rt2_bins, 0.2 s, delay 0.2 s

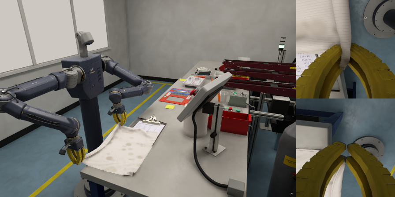R 282 -571 884, 4 -1 -100, -99 13 -4, 2. L 345 -112 890, 14 -2 -99, -98 13 -14, 1. Camera 973 -1339 1661, -29 88 -38, 95 31 -3

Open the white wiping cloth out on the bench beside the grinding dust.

0 128 128 127 128 128 128 245 127 128 127 128 128 128 253
